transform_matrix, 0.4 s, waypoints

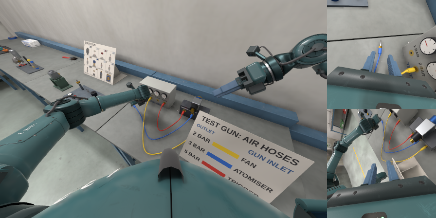R 416 -174 334, 11 72 -69, 53 -63 -57, 29. L 629 214 78, 48 45 -76, 68 -73 0, 35. Base. Head 3 47. Camera 109 3 574, 68 3 -73, 5 -100 0
right matrix: 0.842 0.529 0.108 0.416 0.304 -0.629 0.715 -0.174 0.446 -0.569 -0.691 0.334; gripper: 0.029
left matrix: 0.556 0.682 0.475 0.629 0.515 -0.732 0.447 0.214 0.652 -0.004 -0.758 0.078; gripper: 0.035
base: 0.000 0.000 0.000
head: 0.046 0.820

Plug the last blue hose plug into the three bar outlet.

right matrix: 0.842 0.529 0.108 0.416 0.304 -0.629 0.715 -0.174 0.446 -0.570 -0.690 0.334
left matrix: 0.554 0.689 0.467 0.620 0.513 -0.724 0.460 0.210 0.655 -0.015 -0.755 0.065
head: 0.047 0.819
